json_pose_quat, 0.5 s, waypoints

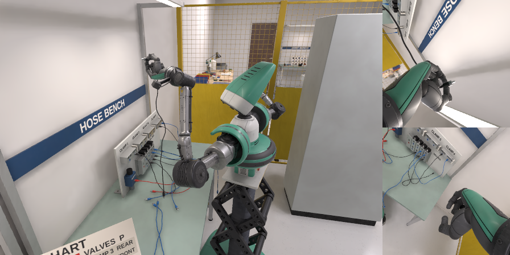R 286 -481 380, 0 0 -100, 90 43 0, 10, tips 18 29 106, 17 65 108, 7 44 74, -10 41 66, -21 39 59. L 342 342 798, 68 -14 72, -67 30 68, 0, tips 17 -36 106, 19 -57 107, 7 -45 63, -10 -42 56, -22 -42 51. Base. Camera -275 1049 886, 46 -79 -40, -87 -50 -1
{"right": {"position": [0.286, -0.481, 0.380], "rotation": [0.001, -0.536, -0.844, -0.001], "gripper": 0.010, "thumb": [0.018, 0.029, 0.106], "index": [0.017, 0.065, 0.108], "middle": [0.007, 0.044, 0.074], "ring": [-0.010, 0.041, 0.066], "little": [-0.021, 0.039, 0.059]}, "left": {"position": [0.342, 0.342, 0.798], "rotation": [0.765, 0.268, 0.258, 0.525], "gripper": 0.000, "thumb": [0.017, -0.036, 0.106], "index": [0.019, -0.057, 0.107], "middle": [0.007, -0.045, 0.063], "ring": [-0.010, -0.042, 0.056], "little": [-0.022, -0.042, 0.051]}, "base": [0.000, 0.000, 0.000]}

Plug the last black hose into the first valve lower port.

{"right": {"gripper": 0.011, "thumb": [0.017, 0.029, 0.107], "little": [-0.021, 0.039, 0.058]}, "left": {"position": [0.346, 0.171, 0.714], "rotation": [0.774, 0.473, 0.250, 0.339], "thumb": [0.021, -0.054, 0.093], "index": [0.023, -0.039, 0.095], "middle": [0.007, -0.044, 0.063], "ring": [-0.011, -0.042, 0.057], "little": [-0.021, -0.041, 0.052]}}
